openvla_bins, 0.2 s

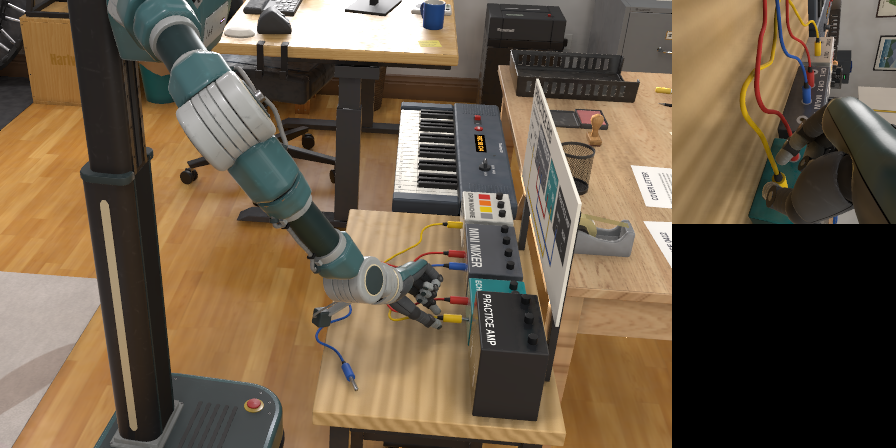R 163 151 1363, 72 61 34, 7 -55 84, 9, tips 15 29 124, 15 64 125, 7 43 74, -10 40 66, -21 39 60. Base. Camera 832, 2 -87 -49

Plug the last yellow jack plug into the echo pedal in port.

126 128 128 128 128 128 24 128 128 128 128 128 128 128 128 128 128 128 128 128 128 128 128 128 128
